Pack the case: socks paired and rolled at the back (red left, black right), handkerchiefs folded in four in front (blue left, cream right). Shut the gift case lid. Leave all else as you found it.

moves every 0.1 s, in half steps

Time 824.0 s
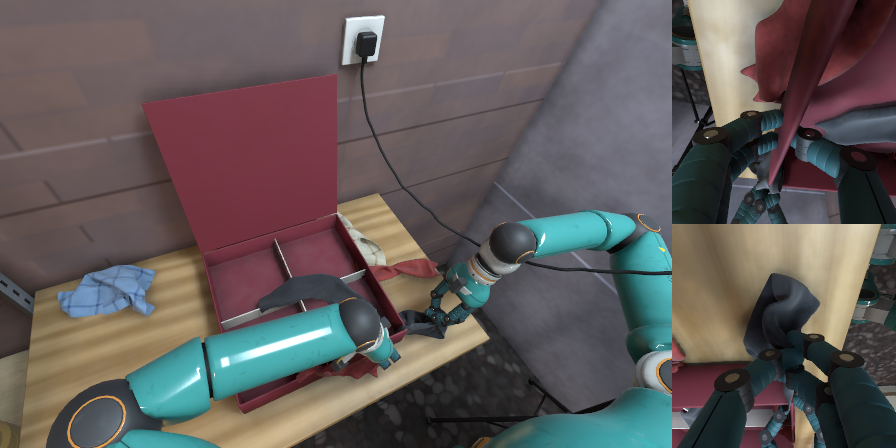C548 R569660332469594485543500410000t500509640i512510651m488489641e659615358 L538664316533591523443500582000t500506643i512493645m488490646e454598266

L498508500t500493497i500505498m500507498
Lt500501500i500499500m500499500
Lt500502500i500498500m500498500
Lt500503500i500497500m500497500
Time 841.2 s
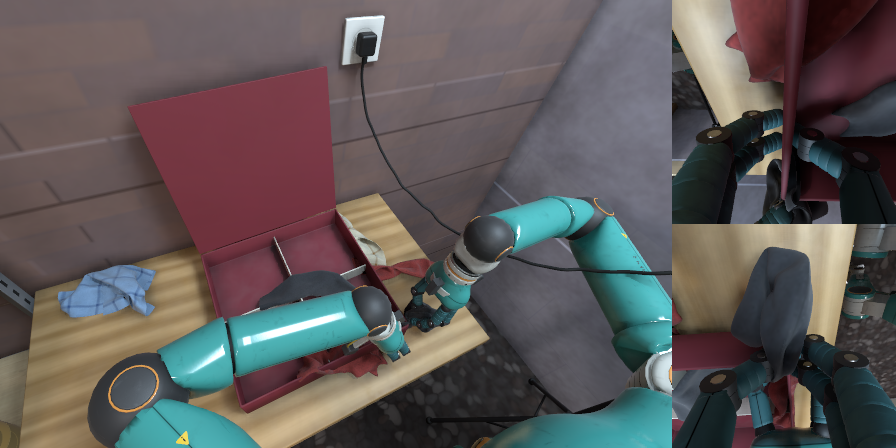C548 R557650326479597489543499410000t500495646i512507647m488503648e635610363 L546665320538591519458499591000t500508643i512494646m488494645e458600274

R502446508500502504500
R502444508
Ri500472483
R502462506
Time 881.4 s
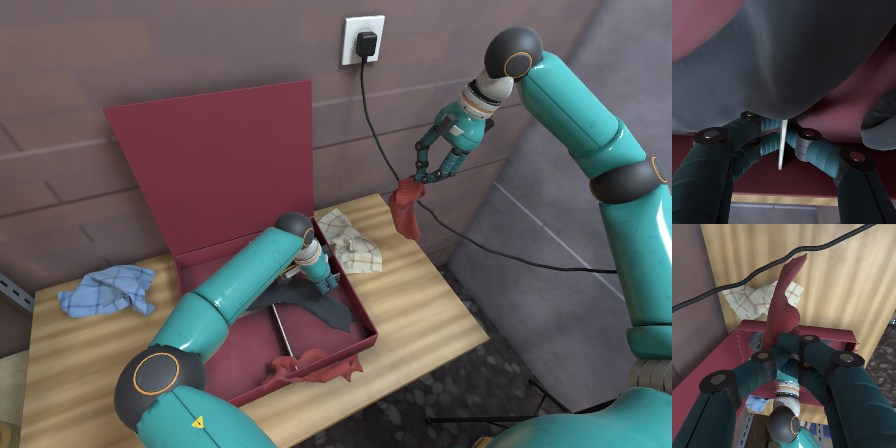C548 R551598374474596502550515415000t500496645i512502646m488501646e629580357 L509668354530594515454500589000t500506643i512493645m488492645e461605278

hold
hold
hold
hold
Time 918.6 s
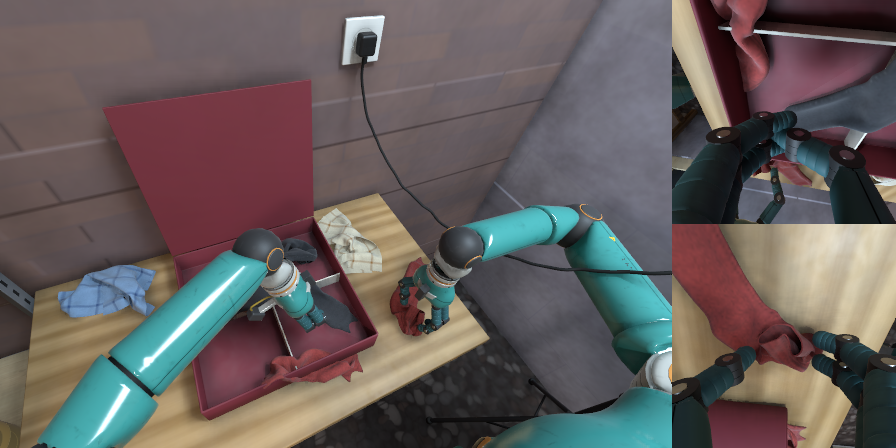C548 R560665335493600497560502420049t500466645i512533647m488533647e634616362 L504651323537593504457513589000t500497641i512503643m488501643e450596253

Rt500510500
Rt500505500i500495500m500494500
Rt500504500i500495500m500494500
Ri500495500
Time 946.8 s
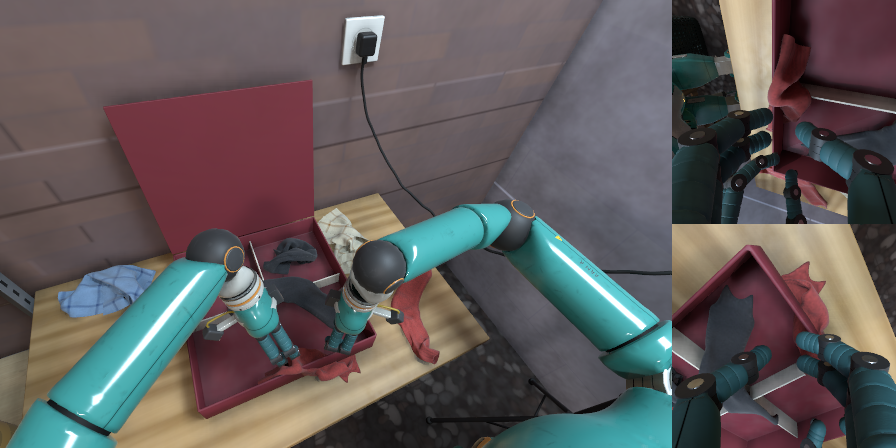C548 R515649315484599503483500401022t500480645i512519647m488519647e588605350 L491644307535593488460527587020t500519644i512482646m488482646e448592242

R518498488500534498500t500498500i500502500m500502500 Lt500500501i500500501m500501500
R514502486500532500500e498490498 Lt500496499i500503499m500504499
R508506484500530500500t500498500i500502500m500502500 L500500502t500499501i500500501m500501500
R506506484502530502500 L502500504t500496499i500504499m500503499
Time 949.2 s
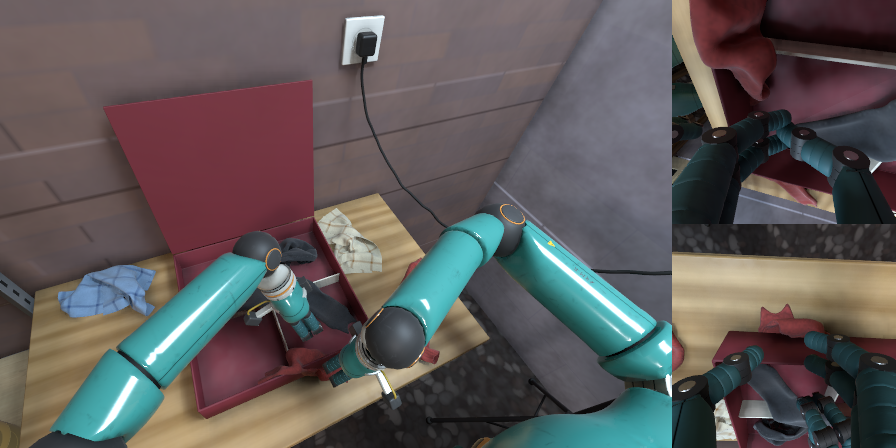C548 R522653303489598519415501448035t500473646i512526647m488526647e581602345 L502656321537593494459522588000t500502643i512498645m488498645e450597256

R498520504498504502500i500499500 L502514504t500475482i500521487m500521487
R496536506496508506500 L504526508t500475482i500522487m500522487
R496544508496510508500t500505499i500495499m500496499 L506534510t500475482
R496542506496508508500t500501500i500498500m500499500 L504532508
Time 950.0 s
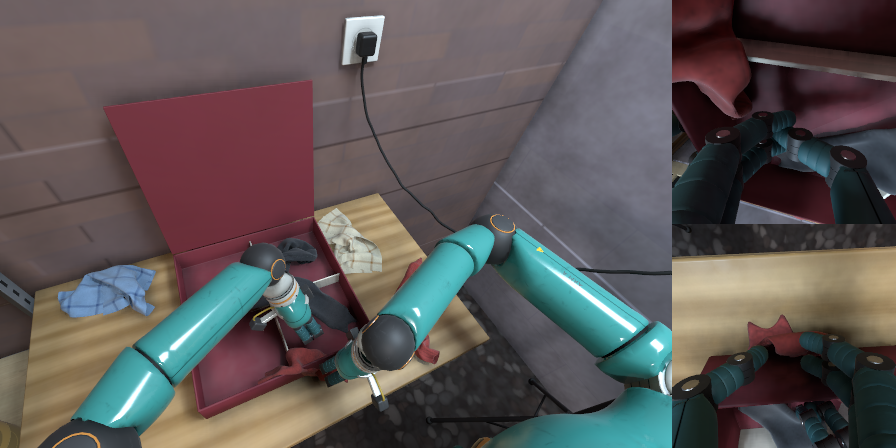C548 R520666305485598516411494455029t500477645i512522647m488523647e583612347 L503666322537593494459522588000t500498641i512502643m488502643e450602258

Li500518489
R500504500 Lt500479485
Lm500517490
hold
Li500517490
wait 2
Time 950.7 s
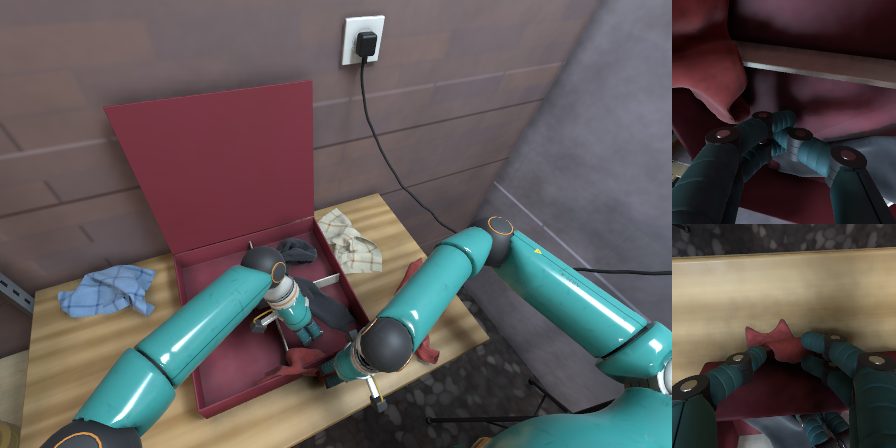C548 R520668305485598516411494454030t500476645i512523647m488523646e583613347 L503667322537593494459522588000t500498641i512502643m488502643e450602258

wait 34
R500504500 L500502500
R500508500 L500504500
R500510500 L500506500
R500508500t500502500i500498500m500498500 L500506500
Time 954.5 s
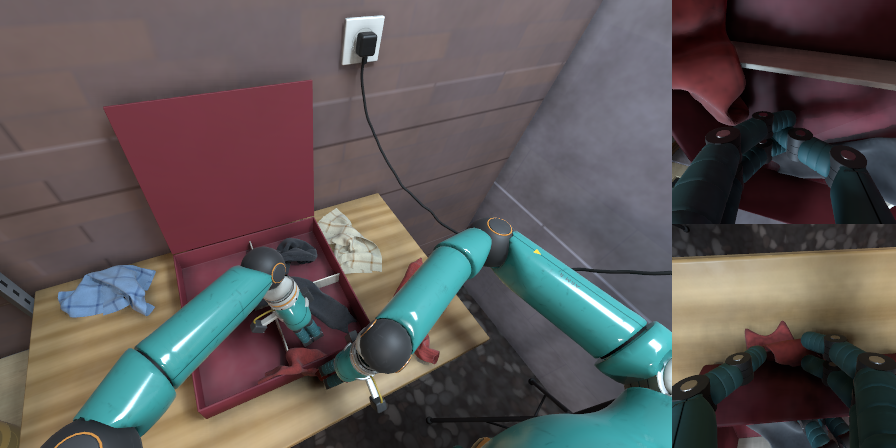C548 R520669305485598516411494454030t500476645i512523647m488523646e583614347 L503668322537593494459522588000t500498641i512502643m488502643e450603258

R500506500t500509498i500492498m500493499 L500508500
Rt500519493i500484495m500485495 L500508500
R498500500t500529486i500476491m500477491 L500506500
R496500498t500527485i500477490m500477490
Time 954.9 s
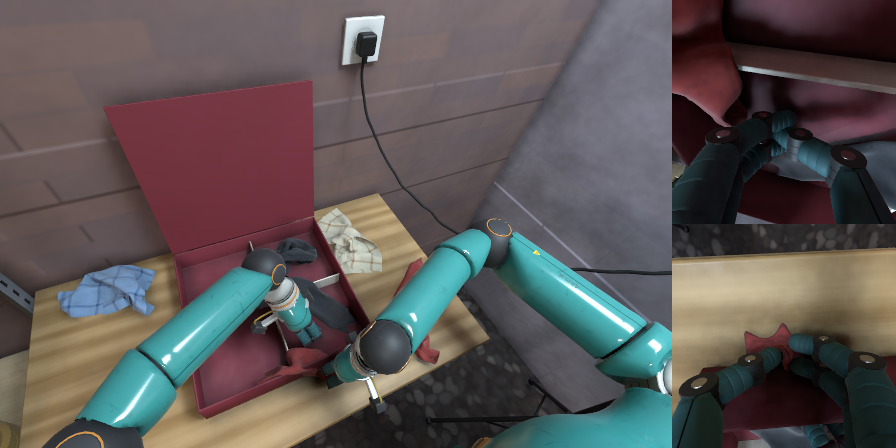C548 R520670305485598516411494454000t500494639i512508642m488509642e583614347 L503669322537593494459522588000t500498641i512502643m488502643e450603259

R494500498t500518491i500484493m500483493
R494500498t500513494i500487495m500487495
R496500498i500487495m500486495
R496500498t500515492i500486494m500486494
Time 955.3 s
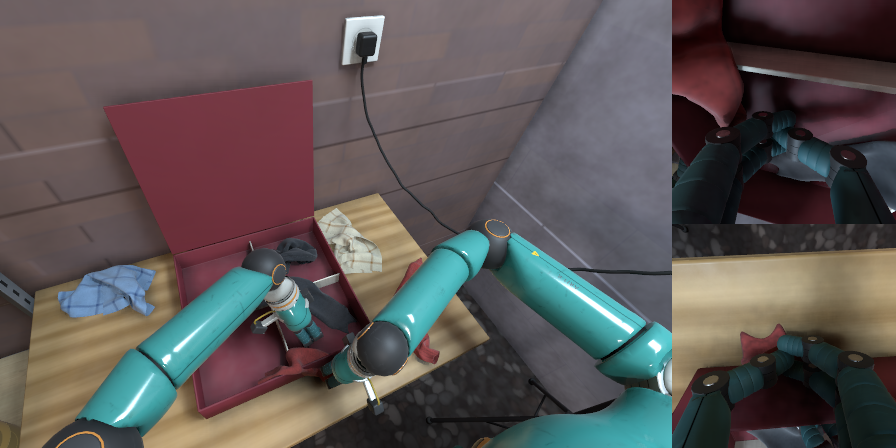C548 R519670304485598516411494454000t500500638i512502642m488503642e582614346 L503669322537593494459522588000t500498641i512502643m488502643e450603259

Ri500485493m500485493
R498500500t500517490i500485492m500485492
Rt500517489i500484491m500484492
Rt500518489i500484491
Ri500483491
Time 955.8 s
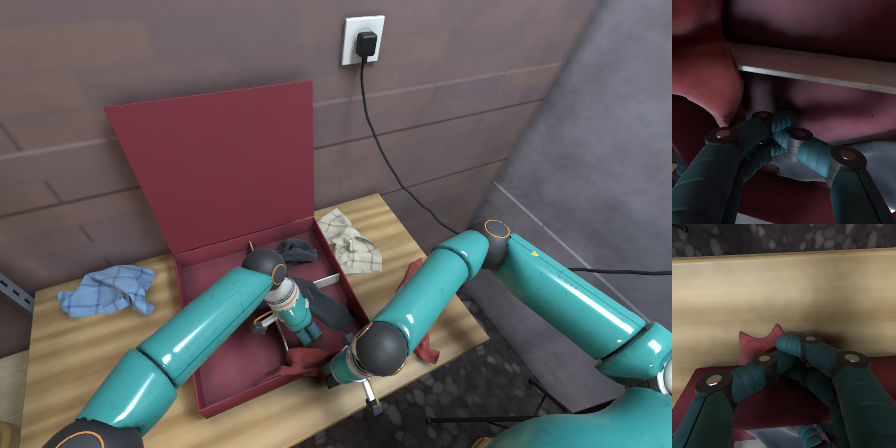C548 R519670304485598516411494454000t500502638i512501642m488500642e582614346 L503669322537593494459522588000t500498641i512502643m488502643e450603259

Rm500486492
Rt500517489i500482491
Rm500486492
Ri500482490
Rt500518488m500485492
Ri500482490
hold
Rt500518487i500481489m500485491
R498488500
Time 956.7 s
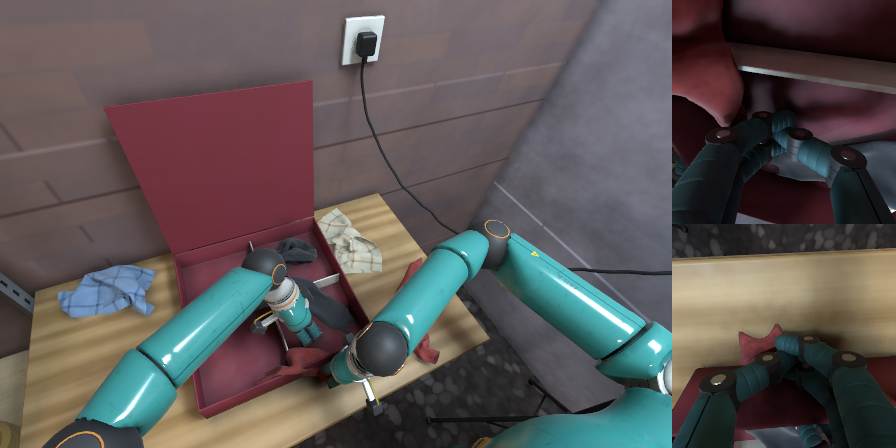C548 R519670304485598516411494454000t500503639i512501643m488498642e582614346 L503669322537593494459522588000t500498641i512502643m488502643e450603259

R500474500e500478500
R500478502
Rm500485491
R500500502
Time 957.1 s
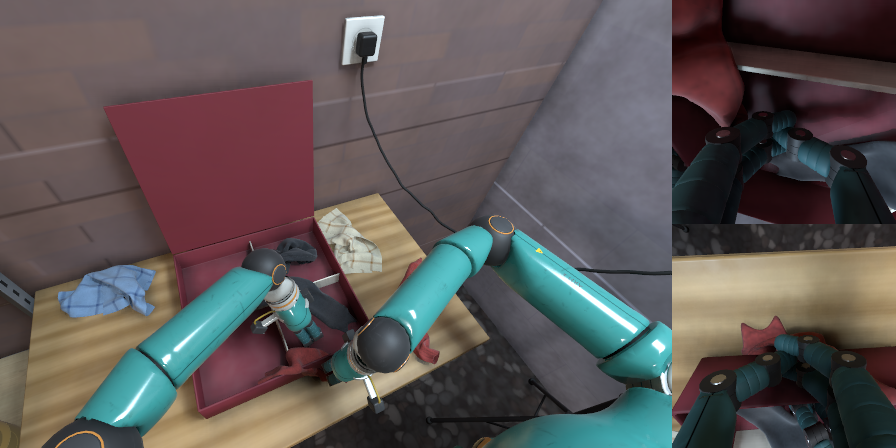C548 R519666304485598516411494454000t500503639i512500643m488498642e582611346 L503669322537593494459522588000t500498641i512502643m488502643e450603259

R500500500
hold
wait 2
R500486500 L500506500
R498476500 L500508500
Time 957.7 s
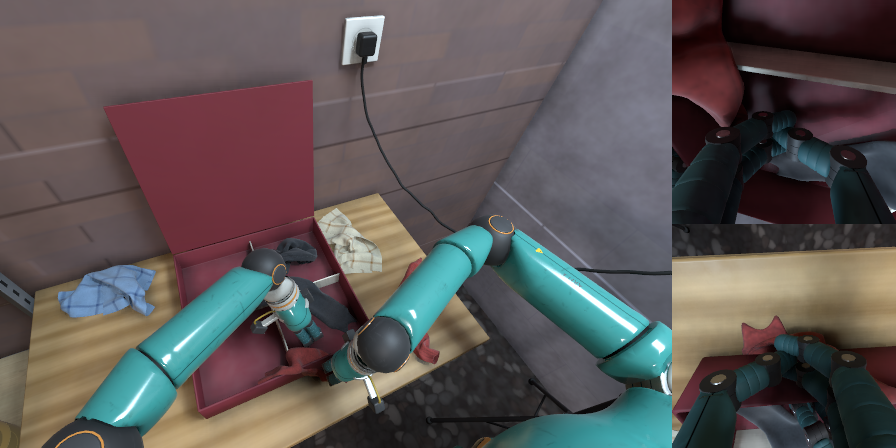C548 R519665304485598516411494454000t500503639i512500643m488498642e582610346 L503669322537593494459522588000t500498641i512502643m488502643e450603259

R498482500
Li500518490
Lm500518489
hold
R500500500
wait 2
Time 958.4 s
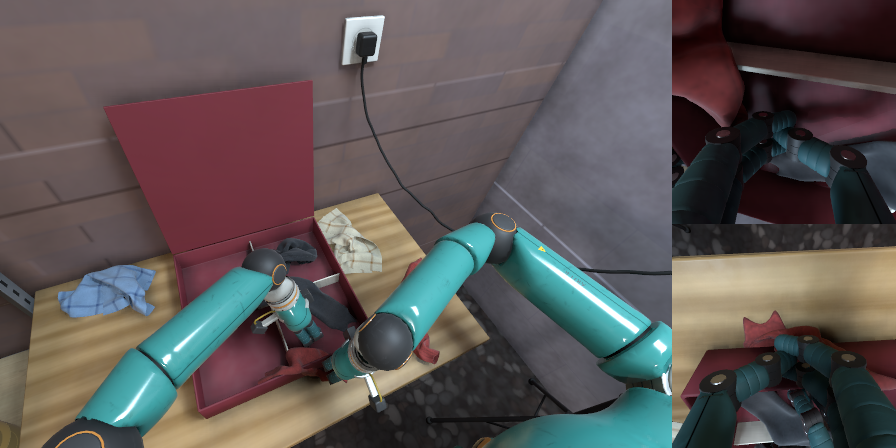C548 R519662304485598516411494454000t500503639i512500643m488498642e582609346 L503669322537593494458522588000t500498641i512502643m488502643e450603259

R500490502 L500510500
R500480502 L500514500
R500484502
Lt500478484
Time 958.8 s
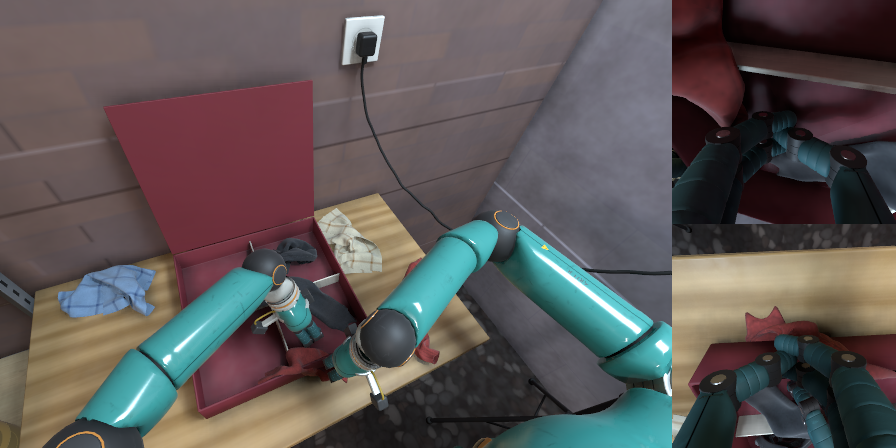C548 R519660304485598516411494454000t500503639i512500643m488498642e582608346 L503669322537593494458522588000t500498641i512502643m488502643e450603259

Li500518490
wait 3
Lt500479485
R498502502
Li500517490
hold
Lt500479484i500518490
R500500502 L498512500t500478484
Li500518490
hold
hold
R500490502 L498516500
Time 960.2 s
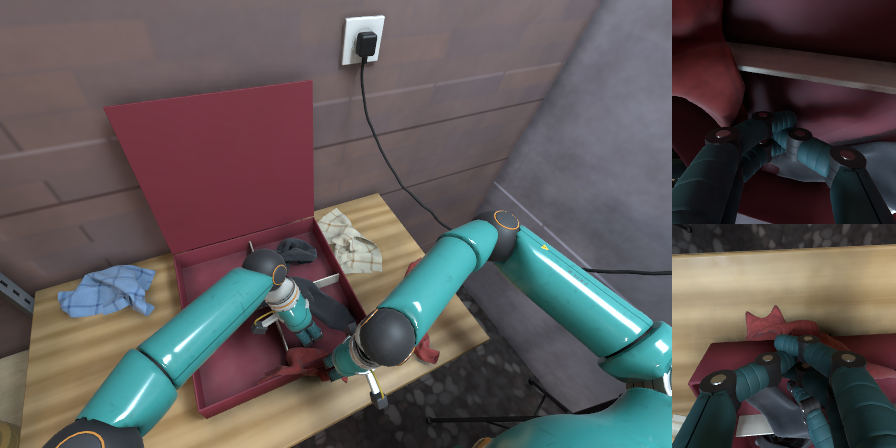C548 R519660304485598516411494454000t500503639i512500643m488498642e582608346 L503669322537593494458522588000t500498641i512502643m488502643e450603259

R500480502 L498518500
R500484502
L498518500i500518490
R498500500
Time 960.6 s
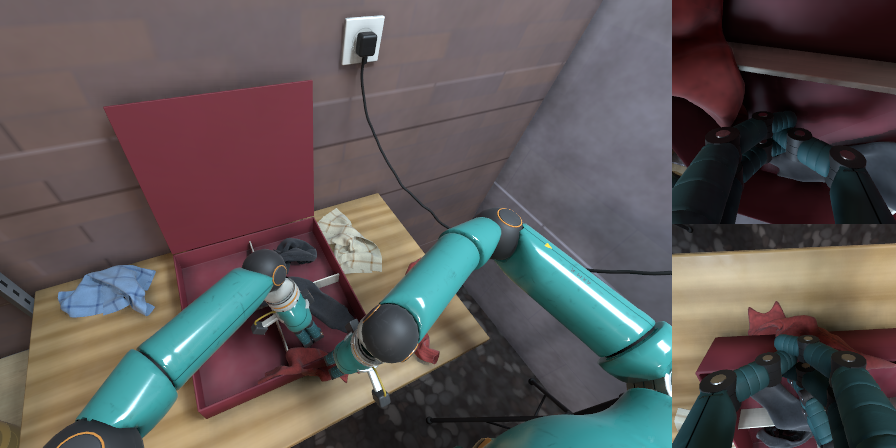C548 R519657304485598516411494454000t500503639i512500643m488498642e582606346 L503669322537593494458522588000t500498641i512503642m488502643e450603259

R498500500
hold
hold
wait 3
R488506496502502494500t500515490i500485492m500489494
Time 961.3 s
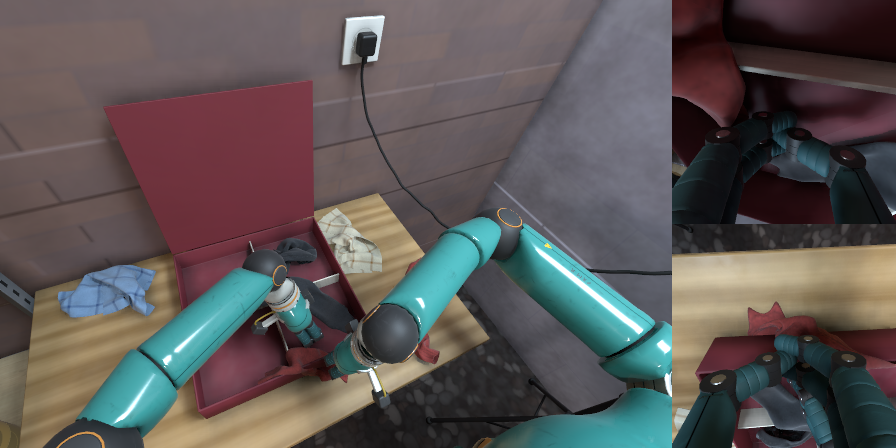C548 R519657304485598516411494455000t500503639i512500643m488498642e582606346 L503669322537593494458522588000t500498641i512503642m488502643e450603259

R480510488504502490500t500504497i500494497m500497498
R484516490504502492500t500483504i500514502m500516503
R494522498t500486506i500511503m500513504
R498530504t500479506i500517503m500519504
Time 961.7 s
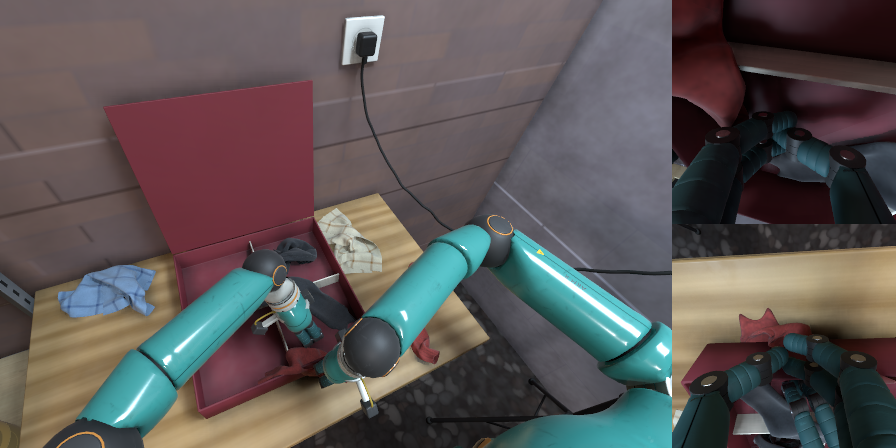C548 R516660302490598519410499456001t500491643i512510646m488509645e577607342 L503669322537593494458522588000t500498641i512503642m488502643e450603259

R498534504t500476504i500520502m500523503
R498524502t500474501i500525500m500525501
R498508502t500474500i500526500m500526500
hold
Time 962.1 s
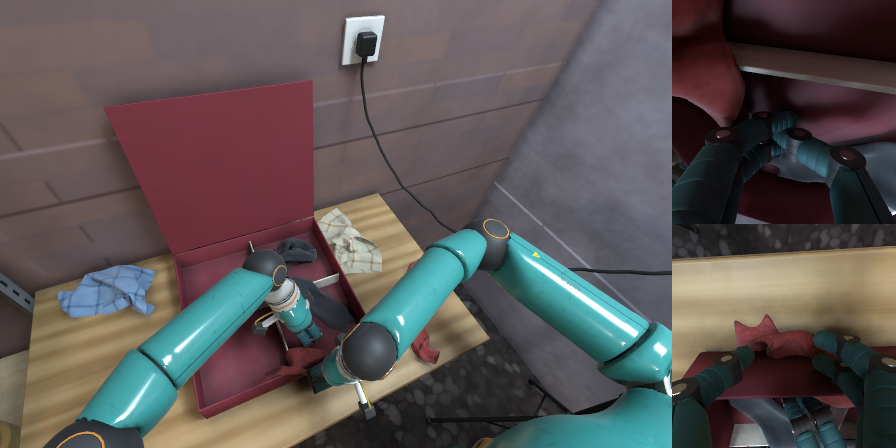C548 R516664303490598519410499456052t500465646i512534647m488533647e577609342 L503669322537593494458522588000t500498641i512503642m488502643e450603259

hold
hold
hold
R500510502
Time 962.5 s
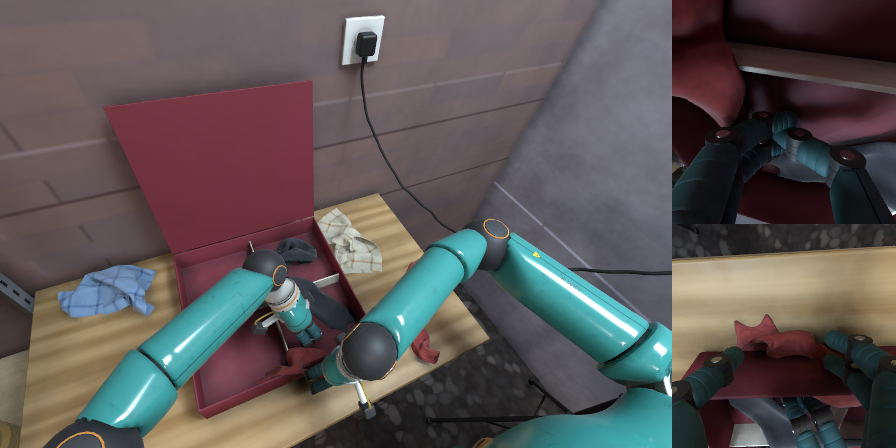C548 R516664303490598519410499456071t500455645i512544647m488543647e577609342 L503669322537593494458522588000t500498641i512503642m488502643e450603259

R498518502
R498520502
R498518504
R498516504
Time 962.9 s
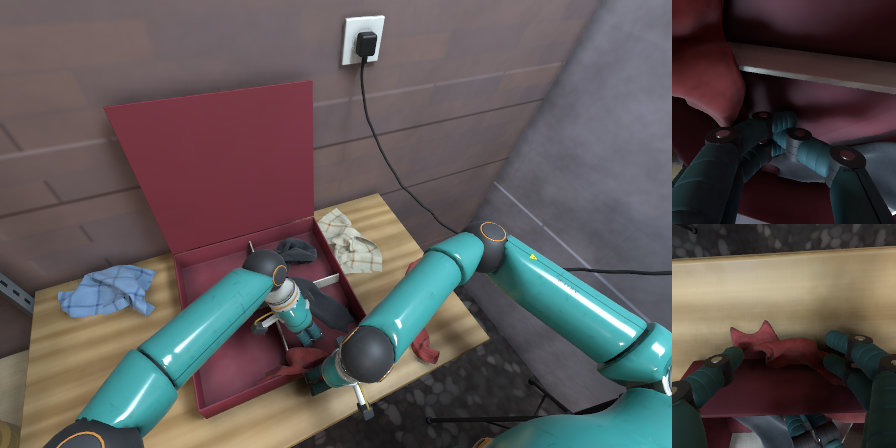C548 R516668303490598519410499456071t500455645i512544647m488543646e577612342 L503669322537593494458522588000t500498641i512503642m488502643e450603259

R498512502
R498510502
R498510502t500504500i500496500m500496500
R498508502t500505500i500495500m500495500
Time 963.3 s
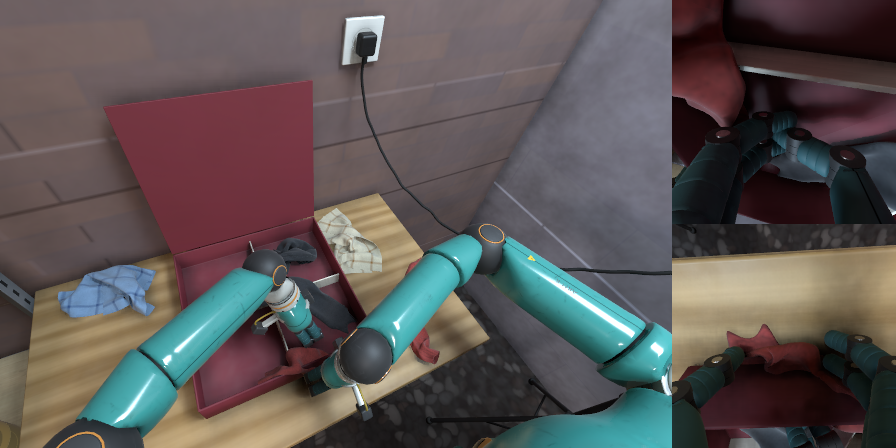C548 R516670303490598519410499456068t500457645i512542647m488542646e577613342 L503669322537593494458522588000t500498641i512503642m488502643e450603259

Rt500509500i500491500m500491500
R496502500t500512500i500488500m500488500
Rt500512500i500488500m500488500
R496502500t500512500i500488500m500488500
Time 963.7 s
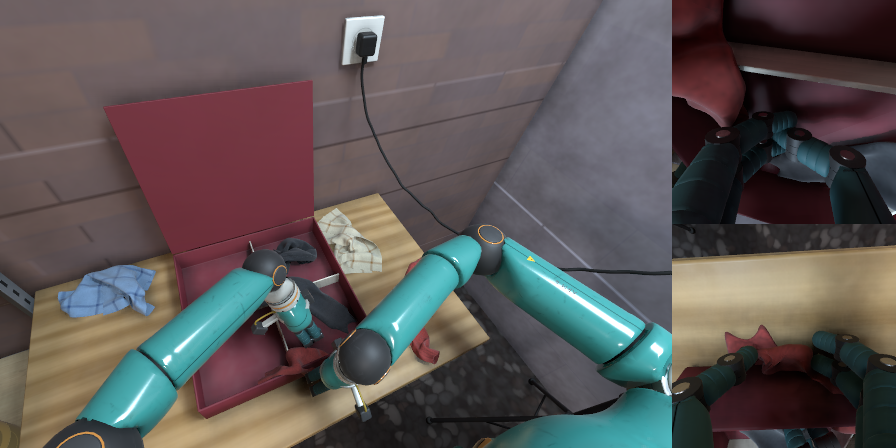C548 R516670303490598518410499456047t500468646i512533647m488531647e577613342 L503669322537593494458522588000t500498641i512503642m488502643e450603259

Rt500512500i500488500m500488500
Rt500512500i500487500m500488500
R498502502t500505500i500494500m500495500
Rt500506500i500494500m500494500
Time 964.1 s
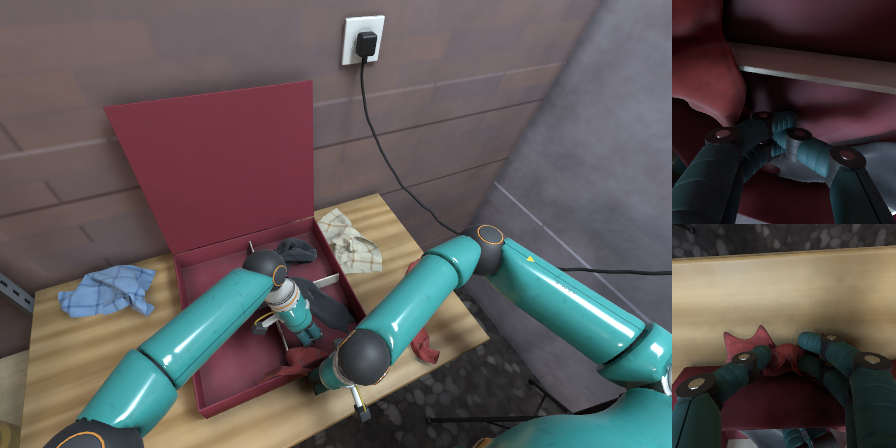C548 R515670303490598519410499456023t500480646i512520647m488520647e577613342 L503669322537593494458522588000t500498641i512503642m488502643e450603259

Rt500506500i500494500m500494500
R498502502
Rt500506499i500494499m500493499
Rt500506499i500494499m500493499
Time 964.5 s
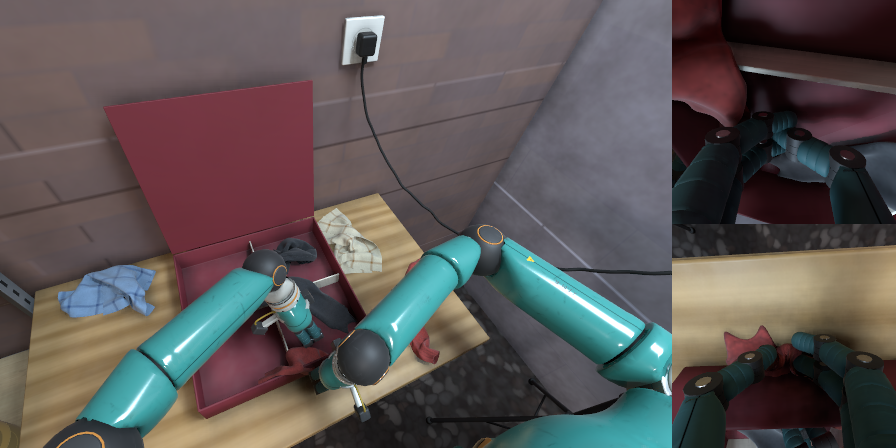C548 R515670303490598519410499456013t500485646i512515647m488516647e577613342 L503669322537593494458522588000t500498641i512503642m488502643e450603259

Rt500506500i500495500m500493500
Rt500506499i500495500m500494499
Rt500506499i500496500m500493499
Rt500507499i500495500m500492499
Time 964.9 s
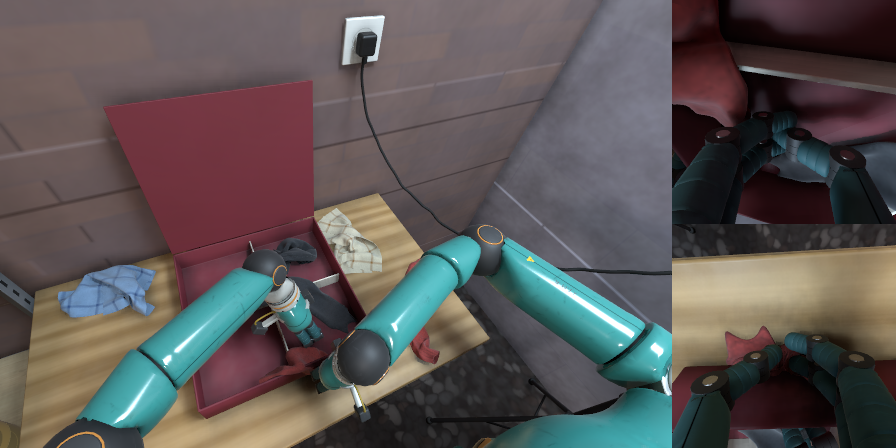C548 R515670303490598519410499456002t500490646i512508646m488511648e577613342 L503669322537593494458522588000t500498641i512503642m488502643e450603259

Ri500495500
Rt500506500i500495500m500492499
Rt500501499i500495500m500497498
Rt500503499i500499500m500494498
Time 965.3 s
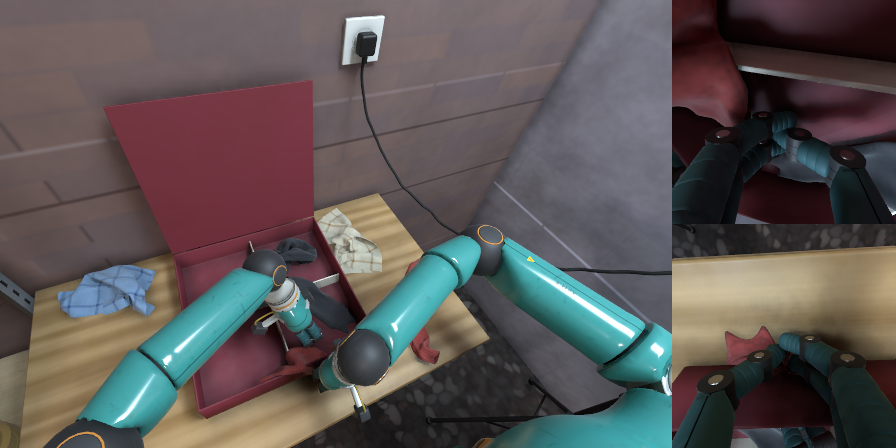C548 R515670303490598519410499456000t500492646i512503647m488510649e577613342 L503669322537593495458522588000t500498641i512503642m488502643e450603259

Rt500516492i500490495m500484493
Rt500528484i500482489m500474487
Rt500533476i500476485m500469482
Rt500531478m500469482
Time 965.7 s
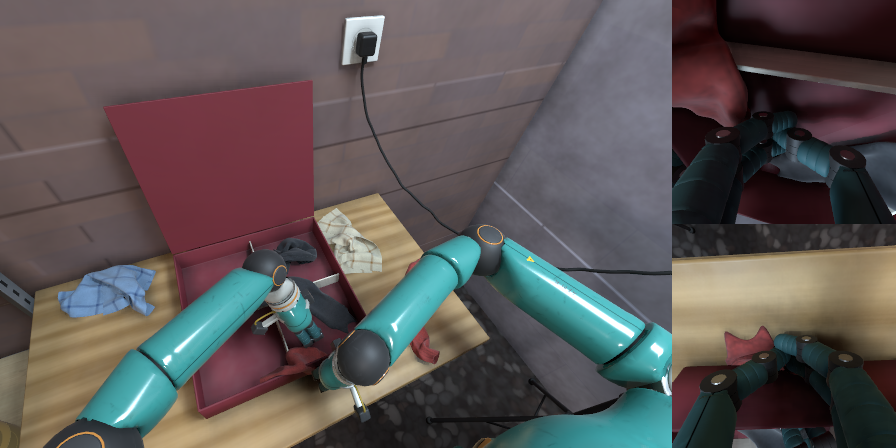C548 R515670303490598519410499455000t500498644i512499645m488509648e577613342 L503669322537593495458522588000t500498641i512503642m488502643e450603259

hold
Rt500527480i500481488
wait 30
R500488502
R500478502
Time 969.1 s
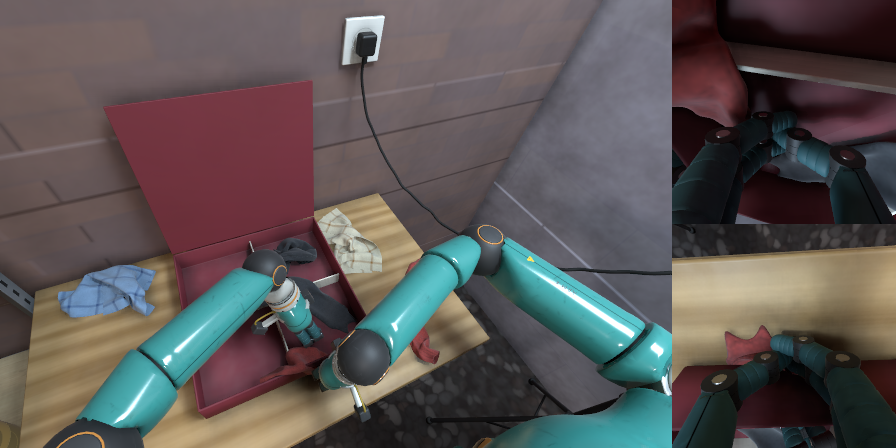C548 R515669303490598519410499456000t500499643i512497643m488509648e577613342 L503669322537593494458522588000t500498641i512503642m488502643e450603259

R500482502
hold
hold
hold
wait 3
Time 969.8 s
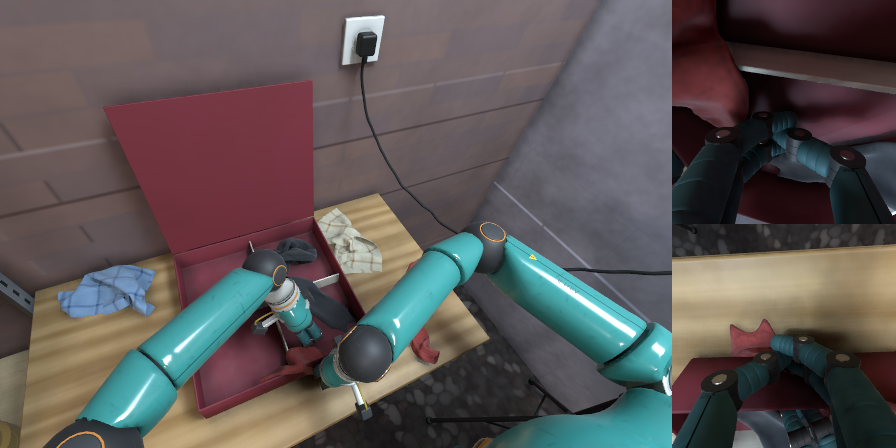C548 R515667303490598519410499456000t500499643i512497643m488509648e577611342 L503669322537593494458522588000t500498641i512503642m488502643e450603259

R498488502e500484500
R498478502
R500482502
R500494502500500500500
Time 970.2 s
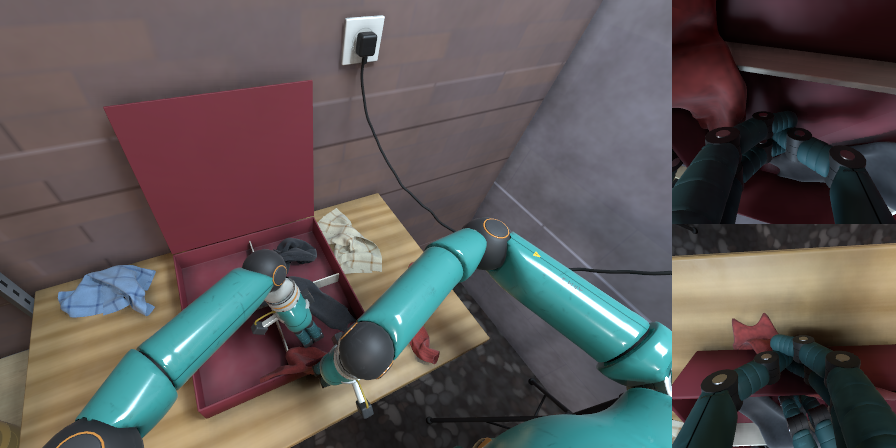C548 R515664303490598519410499455000t500500643i512497643m488508648e577609342 L503669322537593495458522588000t500498641i512503642m488502643e450603259

R500498502
Rt500526481
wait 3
R500486502
R500476502
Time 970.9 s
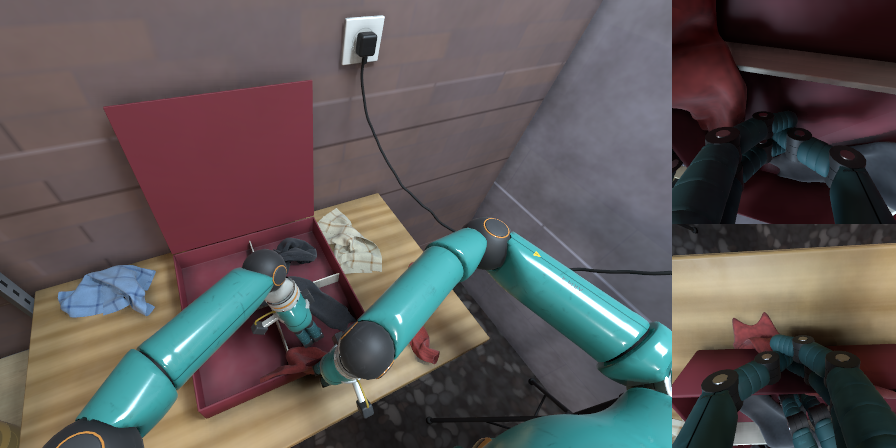C548 R515663303490598519410499455000t500500643i512497643m488508648e577608342 L503669322537593495458522588000t500498641i512503642m488502643e450603259

R500482502
hold
hold
hold
